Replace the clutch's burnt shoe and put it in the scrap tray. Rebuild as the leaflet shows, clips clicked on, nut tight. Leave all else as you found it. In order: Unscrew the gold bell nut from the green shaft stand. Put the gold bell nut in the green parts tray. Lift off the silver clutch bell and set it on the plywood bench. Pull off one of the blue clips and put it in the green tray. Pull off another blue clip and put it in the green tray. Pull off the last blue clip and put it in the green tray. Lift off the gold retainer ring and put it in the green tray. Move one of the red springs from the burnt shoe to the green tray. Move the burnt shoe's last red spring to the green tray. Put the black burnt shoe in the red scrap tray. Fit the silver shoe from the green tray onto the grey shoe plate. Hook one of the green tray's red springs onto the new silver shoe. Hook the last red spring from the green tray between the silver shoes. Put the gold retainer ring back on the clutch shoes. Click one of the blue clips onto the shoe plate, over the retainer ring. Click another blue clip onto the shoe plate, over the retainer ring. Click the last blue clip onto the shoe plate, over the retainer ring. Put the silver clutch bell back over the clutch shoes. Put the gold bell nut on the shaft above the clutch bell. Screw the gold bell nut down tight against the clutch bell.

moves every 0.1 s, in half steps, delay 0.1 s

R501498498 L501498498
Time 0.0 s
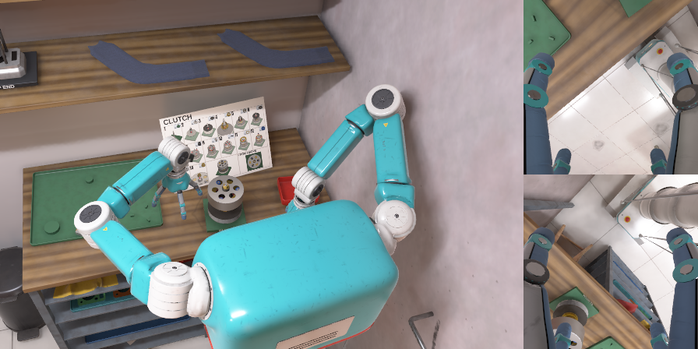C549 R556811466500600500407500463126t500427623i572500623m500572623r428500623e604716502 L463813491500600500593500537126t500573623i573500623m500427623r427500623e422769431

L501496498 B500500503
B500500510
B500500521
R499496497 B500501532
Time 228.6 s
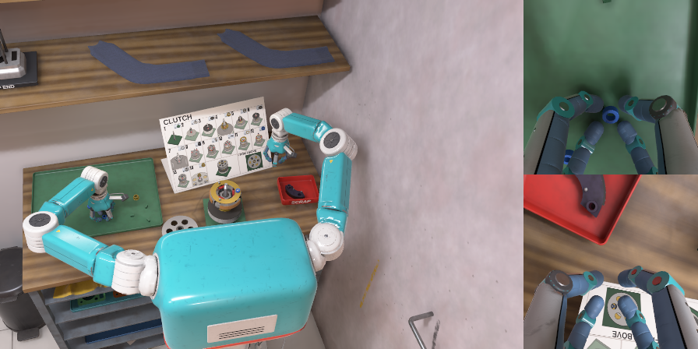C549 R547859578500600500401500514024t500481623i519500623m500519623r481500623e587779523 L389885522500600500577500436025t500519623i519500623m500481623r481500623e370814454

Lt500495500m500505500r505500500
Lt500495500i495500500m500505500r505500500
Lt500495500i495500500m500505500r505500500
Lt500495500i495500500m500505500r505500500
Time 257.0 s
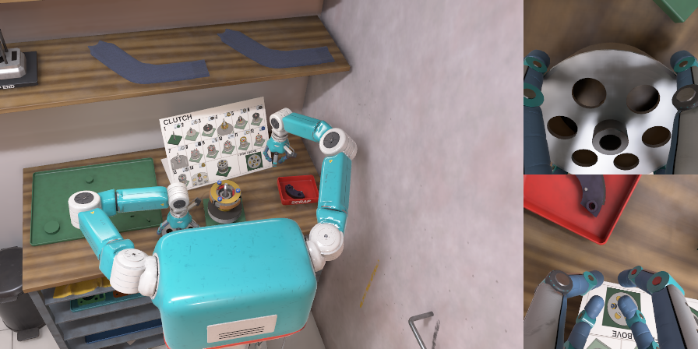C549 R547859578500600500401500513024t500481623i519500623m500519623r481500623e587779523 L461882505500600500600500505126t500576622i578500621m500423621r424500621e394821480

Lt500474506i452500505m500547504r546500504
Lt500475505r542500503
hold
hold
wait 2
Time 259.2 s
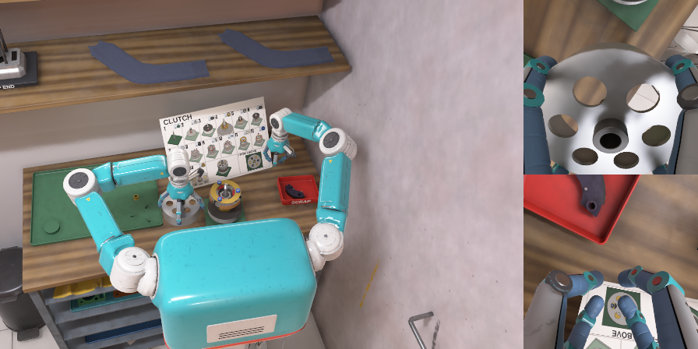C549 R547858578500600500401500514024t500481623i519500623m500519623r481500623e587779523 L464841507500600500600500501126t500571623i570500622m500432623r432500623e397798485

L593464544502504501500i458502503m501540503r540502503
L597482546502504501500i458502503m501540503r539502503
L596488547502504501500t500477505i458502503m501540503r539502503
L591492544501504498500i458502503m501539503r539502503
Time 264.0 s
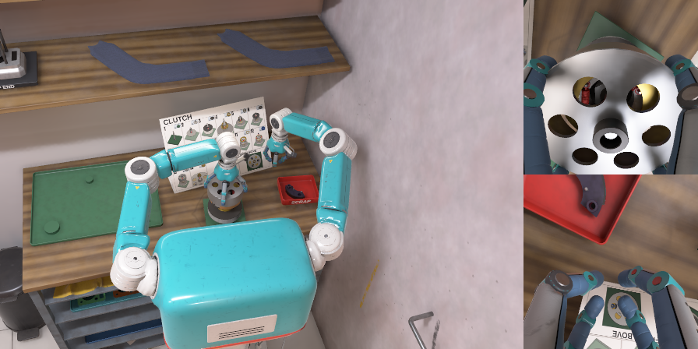C549 R547859578500600500401500514024t500481623i519500623m500519623r481500623e587779523 L500848532499600500600501494126t500571623i570500622m500432623r432500623e436799498

L499510497i457505503m502537503r538505503
L499508497t501475505i457505503m502537503r537505503
L499506497t501475505i457505503m502537503r537505503
L499504497t501475505i457505503m502537503r537505503
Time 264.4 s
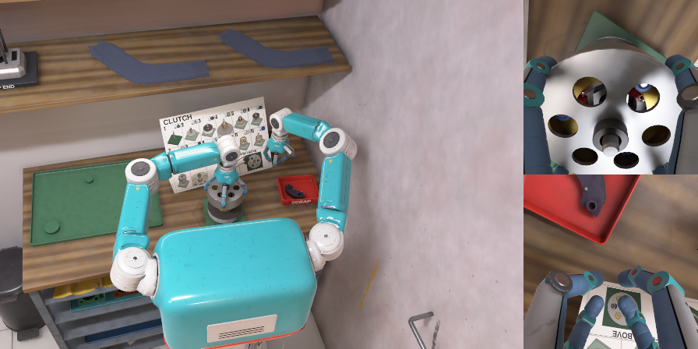C549 R547859578500600500401500513024t500481623i519500623m500519623r481500623e587779523 L500852532499600500600501494126t500571623i570500622m500432623r432500623e436801498

L499502497t501475505i457505503m502537503r537505503
L500498496t501475505i457505503m502537503r537505503
Lt501475505i457505503m502537503r537505503
Lt501475505i457505503m502537503r537505503
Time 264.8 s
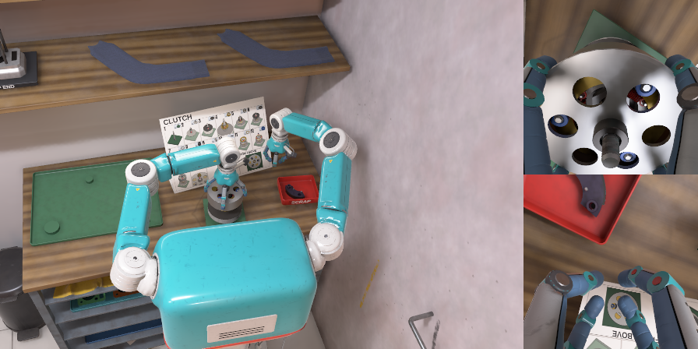C549 R547859578500600500401500514024t500481623i519500623m500519623r481500623e587779523 L500853532499600500600501494126t500571623i570500622m500431623r432500623e436802498

Lt501475505i457505503m503537503r537505503
L499500497t501479505i463503504m502531504r532503504
Lt500491502i485502504m501513503r513502503
L499498497t500501500i500500501m500500501r500500501
L499496497t500502500i502500500m500499500r499500500
L501494498t500503500i502500501m500498501r498500501
Lt500502499i501500500m500498500r498500500
L501494498t500506497i506500498m500493497r493500497
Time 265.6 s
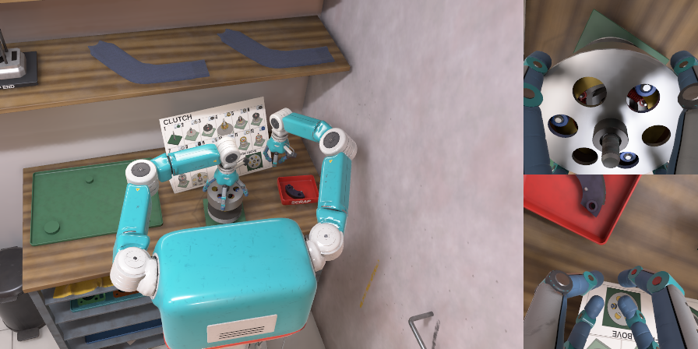C549 R547859578500600500401500514024t500481623i519500623m500519623r481500623e587779523 L500853532499600500600501494126t500576621i575500621m500426622r426500622e436802498

L499486497t500506496i505500497m500493496r493500496
L499476497501500498500t500503499m500494497
L501462498i501500499m500498499r498500499
L501448498
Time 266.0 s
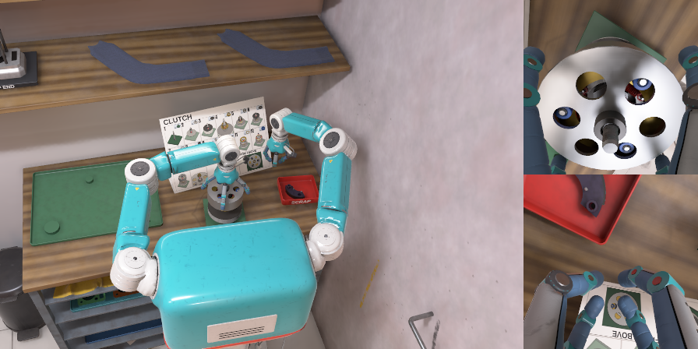C549 R547859578500600500401500513024t500481623i519500623m500519623r481500623e587779523 L500850532500600500600500494126t500581619i580500619m500420619r420500619e436801498

L501444498
L499450497t500499500
L498468499m500501500
hold
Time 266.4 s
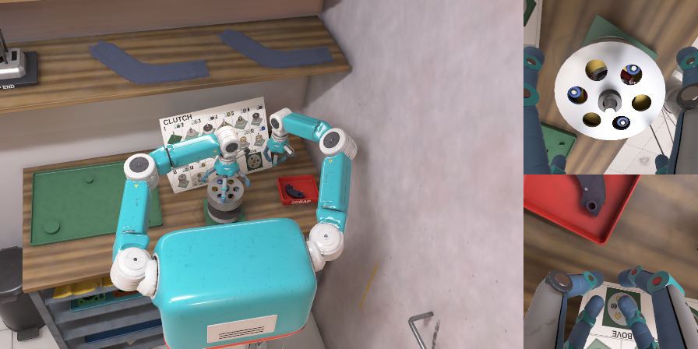C549 R547859578500600500401500513024t500481623i519500623m500519623r481500623e587779523 L499839532500600500600500494126t500579619i580500619m500420619r420500619e436795498

hold
hold
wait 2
L480490501t500494504i493500504m500505503r507500504
L455484504t500489504i488500504m500510504r513500504
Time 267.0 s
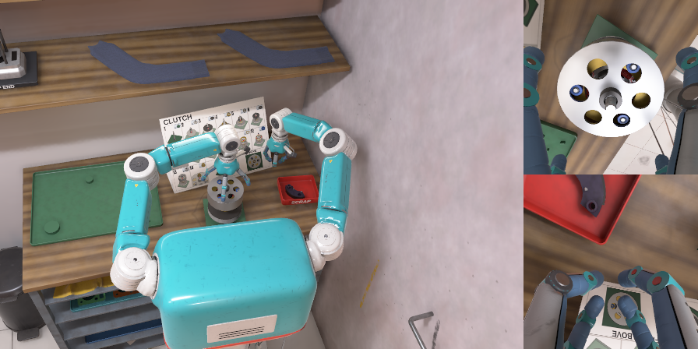C549 R547859578500600500401500513024t500481623i519500623m500519623r481500623e587779523 L500839532500600500600500494126t500579619i580500619m500421619r420500619e436794498

L428488508t500489503i488500503m500510503r513500503
L410494514t500491501i490500502m500509502r511500501
L399496516t500497500i487500501m500513501r512500500
L395500515t500499500i487500500m500513500r512500500
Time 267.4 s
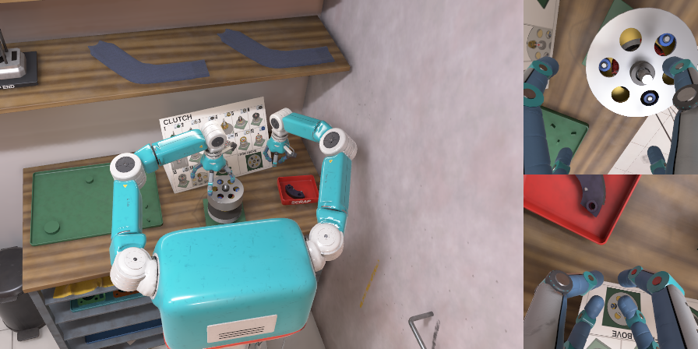C549 R547859578500600500401500513024t500481623i519500623m500519623r481500623e587779523 L485837534500600500600500494123t500567623i567500623m500431623r434500623e425794496

L393508514t500498500i488500500m500512500r512500500
L395518515t500491500i489500500m500512500r512500500
L397526517t500490500i488500500m500513500r512500500
L399532516t500490500i488500500m500512500r512500500
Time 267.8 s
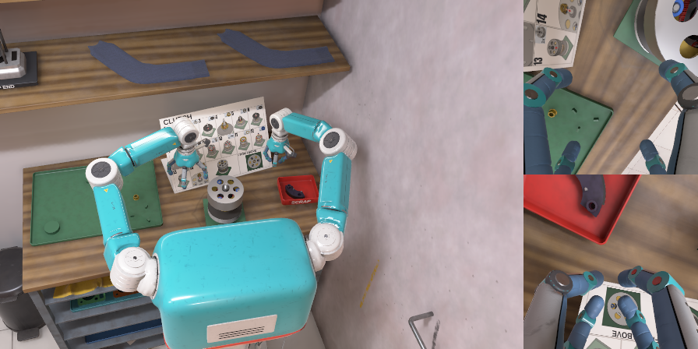C549 R547859578500600500401500513024t500481623i519500623m500519623r481500623e587779523 L462839538500600500600500494104t500563623i553500623m500445623r448500623e408796491

L400534514500502500500t500491500i488500500m500512500r512500500
L400536514t500491500i488500500m500512500r512500500
L400538514t500490500i488500500m500512500r512500500
L400542514t500490500i488500500m500512500r512500500
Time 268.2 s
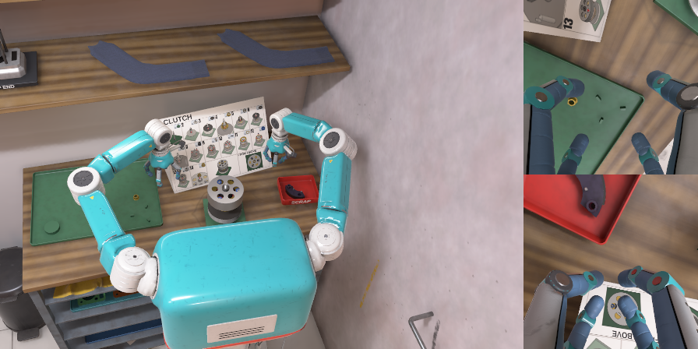C549 R547859578500600500401500513024t500481623i519500623m500519623r481500623e587779523 L440847542500600500600500493078t500551623i540500623m500459623r461500623e396800485

L410552514t500490500i488500500m500512500r512500500
L424564511t500488500i492500500m500511500r505500500
L444576506t500488500i494500500m500505500r505500500
L462578504t500487500i496500500m500505500r504500500
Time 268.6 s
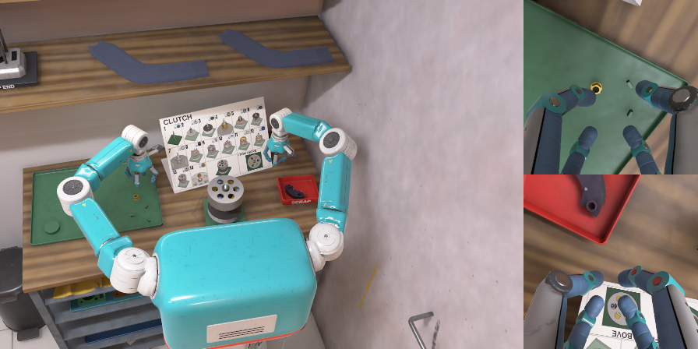C549 R547859578500600500401500513024t500481623i519500623m500519623r481500623e587779523 L421859545500600500600500493052t500538624i527500623m500473623r474500623e390806479

L480564501t500492500m500502500r502500500
L491544499t500494497i489500496m500511496r511500496
L498522499t500496500i499500500m500501500r501500500
Lt500494498i492500497m500508497r508500497
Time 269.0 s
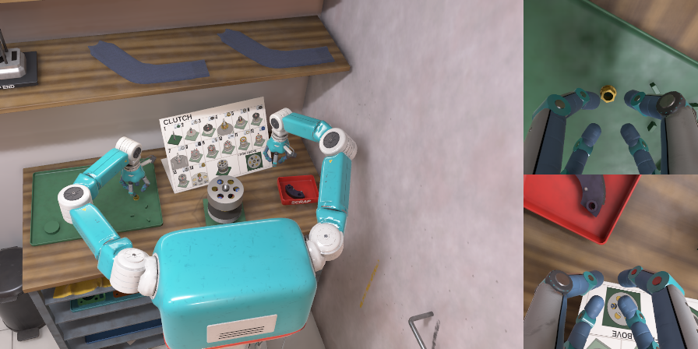C549 R547859578500600500401500513024t500481623i519500623m500519623r481500623e587779523 L415874546500600500600500493035t500526623i522500623m500478623r478500623e389813478

Lt500488496i486500493m500514494r514500494
Lt500499500i501500500m500499500r499500500
L499500497500496500500t500503502i508500503m500493503r493500503
L498518499500470500500
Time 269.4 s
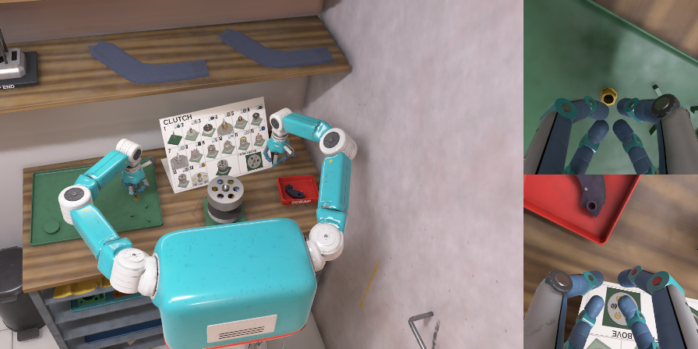C549 R547859578500600500401500514024t500481623i519500623m500519623r481500623e587779523 L415875546500600500600500493015t500517620i511500618m500489619r488500619e389813478

L496536500500446500500
L497540501500460500500m500497501
L498532499500486500500
L501522498502498501500r499500500
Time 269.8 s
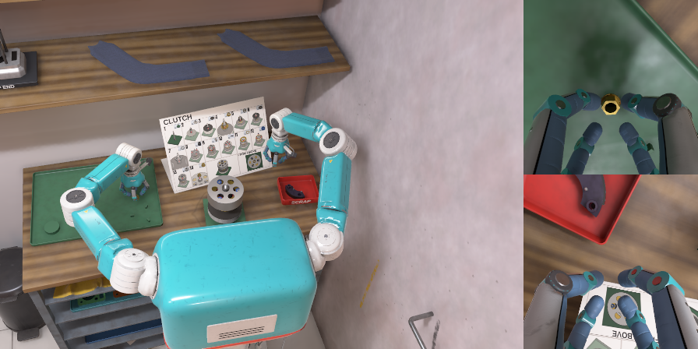C549 R547859578500600500401500514024t500481623i519500623m500519623r481500623e587779523 L414881546500600500598500519031t500523623i522500623m500478623r478500623e390817479

L501514498
L501506498
hold
hold
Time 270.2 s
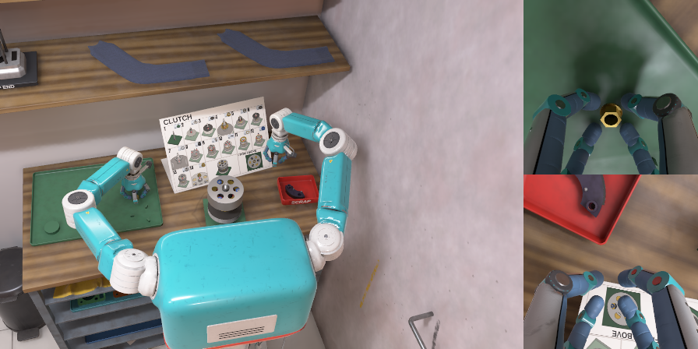C549 R547858578500600500401500514024t500481623i519500623m500519623r481500623e587779523 L414885546500600500598500520031t500523623i522500623m500478623r478500623e391819479

L499498497t500495500i495500500m500505500r505500500
L499496497
L501496498t500495500i495500500m500505500
Lt500495500i495500500m500505500r505500500
Lt500495500i495500500m500505500r505500500
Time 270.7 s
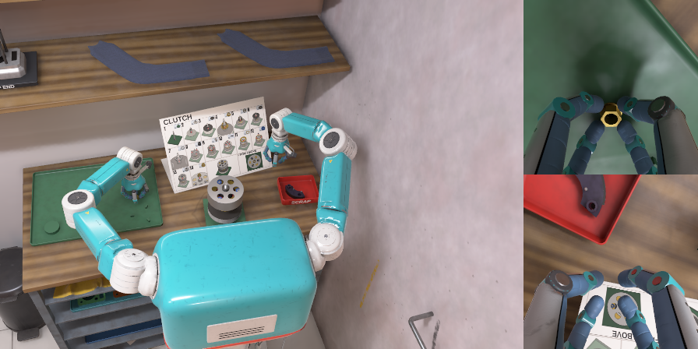C549 R547859578500600500401500514024t500481623i519500623m500519623r481500623e587779523 L414885546500600500598500520022t500518623i518500623m500482623r482500623e391819479

Lt500495500i495500500m500505500r505500500
Lt500495500i495500500m500506500r505500500
Lt500499499i498500499m500502499r502500499
Lt500493496i490500494m500511494r510500494
